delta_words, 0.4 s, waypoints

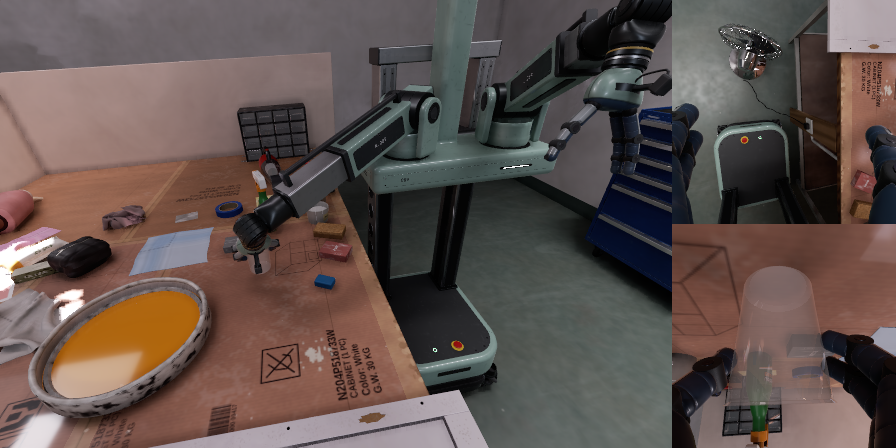R -268 519 739, -24 71 66, -94 0 -34, 66, tips 0 -46 145, 12 36 146, -12 37 146. L 447 200 528, -21 94 -26, -97 -24 -6, 126, tips 0 75 145, 12 -74 147, -12 -74 147. Camera 601, -3 51 86, 100 5 0

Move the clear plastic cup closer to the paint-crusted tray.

R left 1 down 9 near 2 tipaway 0 close 15t500510499i500493499m500491499 L right 0
